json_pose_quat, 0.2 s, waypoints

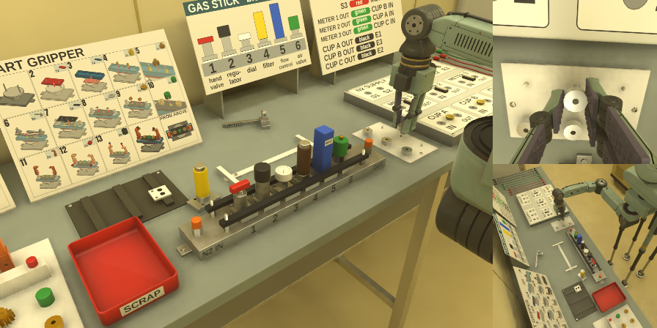R 608 -367 46, 0 1 -100, -100 -4 0, 22. Base. Camera 96 460 526, 69 -47 -55, -58 -81 -4
{"arm": {"position": [0.608, -0.367, 0.046], "rotation": [0.001, -0.720, 0.694, 0.002], "gripper": 0.022}, "base": [0.000, 0.000, 0.000]}

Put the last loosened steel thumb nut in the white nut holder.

{"arm": {"position": [0.609, -0.371, 0.036], "rotation": [0.000, -0.720, 0.694, -0.001], "gripper": 0.013}}
